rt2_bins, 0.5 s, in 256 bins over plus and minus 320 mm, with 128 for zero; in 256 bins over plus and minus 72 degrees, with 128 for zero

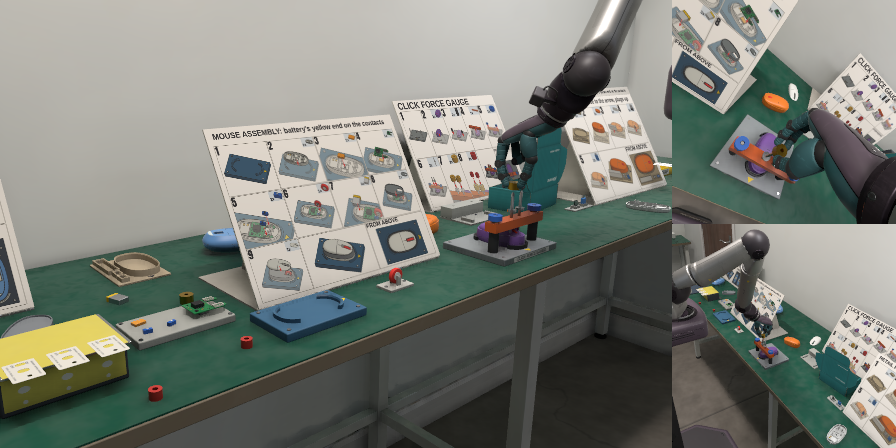R 457 16 947, 1 1 -100, 100 1 1, 13, tips 14 32 125, 25 59 126, 6 61 125, -10 43 56, -22 42 51. Base. Camera -227 1056 1187, 73 -63 -27, -65 -76 1

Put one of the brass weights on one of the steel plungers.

0 128 128 125 128 128 128 254 128 128 128 128 128 128 128 128 128 128 128 128 128 128 128 128 128 128
